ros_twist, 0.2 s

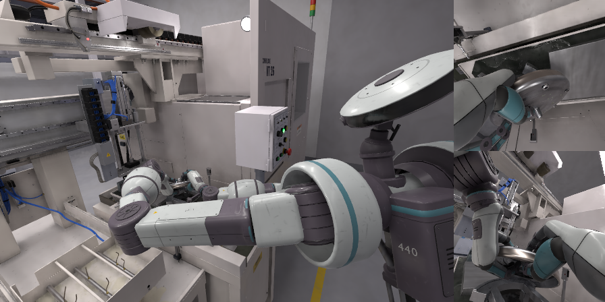R 804 481 156, 74 43 -52, 59 -2 81, 23, tips 23 38 151, 30 80 153, 7 83 154. L 853 534 141, 83 -50 -23, 33 11 94, 7, tips 23 -51 152, 29 -80 152, 7 -75 155. Camera -306 493 726, 92 -22 -34, -25 -97 -4

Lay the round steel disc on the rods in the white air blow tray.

right_twist: {linear: {x: -0.002, y: -0.004, z: 0.011}, angular: {x: 0.07, y: -0.06, z: -0.04}}
right_gripper: {position: 0.007}
right_thumb: {thumb_x: 0.000, thumb_y: 0.000, thumb_z: 0.000}
right_index: {index_x: 0.000, index_y: 0.000, index_z: 0.000}
right_middle: {middle_x: 0.000, middle_y: 0.000, middle_z: 0.000}
left_twist: {linear: {x: 0.004, y: -0.001, z: 0.040}, angular: {x: -0.09, y: -0.44, z: 0.12}}
left_gripper: {position: 0.000}
left_thumb: {thumb_x: -0.002, thumb_y: 0.012, thumb_z: 0.009}
left_index: {index_x: 0.000, index_y: 0.035, index_z: -0.010}
left_middle: {middle_x: 0.001, middle_y: -0.004, middle_z: 0.005}
